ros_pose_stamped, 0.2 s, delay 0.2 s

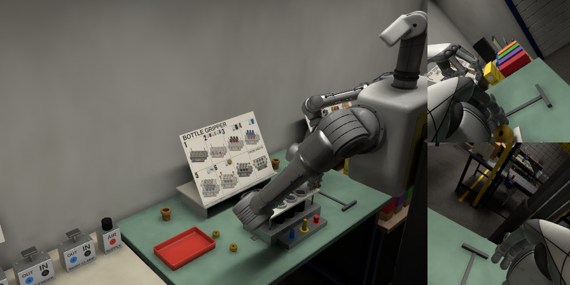R 462 -306 191, 0 0 -100, -98 18 0, 37, tips 14 24 134, 26 77 135, 6 77 136, -11 43 71. L 399 -138 150, 5 -17 -98, -17 97 -17, 22, tips 15 -27 134, 26 -66 135, 6 -65 135, -11 -46 60. Base. Camera -432 1122 1016, 69 -59 -42, -66 -75 -1
right_pose: {position: {x: 0.4617, y: -0.3064, z: 0.1913}, orientation: {x: -0.640, y: 0.768, z: 0.001, w: 0.001}}
right_gripper: {position: 0.0365}
right_thumb: {thumb_x: 0.0143, thumb_y: 0.0244, thumb_z: 0.1341}
right_index: {index_x: 0.0258, index_y: 0.0769, index_z: 0.1352}
right_middle: {middle_x: 0.0064, middle_y: 0.0775, middle_z: 0.1356}
right_ring: {ring_x: -0.0108, ring_y: 0.0433, ring_z: 0.0714}
left_pose: {position: {x: 0.3992, y: -0.1378, z: 0.1504}, orientation: {x: -0.085, y: 0.992, z: -0.087, w: 0.016}}
left_gripper: {position: 0.0220}
left_thumb: {thumb_x: 0.0147, thumb_y: -0.0270, thumb_z: 0.1344}
left_index: {index_x: 0.0258, index_y: -0.0655, index_z: 0.1352}
left_middle: {middle_x: 0.0062, middle_y: -0.0649, middle_z: 0.1352}
left_ring: {ring_x: -0.0111, ring_y: -0.0465, ring_z: 0.0601}
base: {forward: 0.0000, left: 0.0000, turn_left: 0.000}

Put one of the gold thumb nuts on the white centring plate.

right_pose: {position: {x: 0.4617, y: -0.3064, z: 0.1913}, orientation: {x: -0.641, y: 0.768, z: 0.001, w: 0.001}}
right_gripper: {position: 0.0369}
right_thumb: {thumb_x: 0.0146, thumb_y: 0.0237, thumb_z: 0.1341}
right_index: {index_x: 0.0259, index_y: 0.0769, index_z: 0.1352}
right_middle: {middle_x: 0.0065, middle_y: 0.0783, middle_z: 0.1356}
right_ring: {ring_x: -0.0110, ring_y: 0.0433, ring_z: 0.0706}
left_pose: {position: {x: 0.3989, y: -0.1386, z: 0.1510}, orientation: {x: -0.074, y: 0.994, z: -0.085, w: 0.015}}
left_gripper: {position: 0.0241}
left_thumb: {thumb_x: 0.0146, thumb_y: -0.0258, thumb_z: 0.1344}
left_index: {index_x: 0.0258, index_y: -0.0666, index_z: 0.1353}
left_middle: {middle_x: 0.0061, middle_y: -0.0659, middle_z: 0.1352}
left_ring: {ring_x: -0.0111, ring_y: -0.0459, ring_z: 0.0604}
base: {forward: -0.0002, left: 0.0000, turn_left: 0.000}
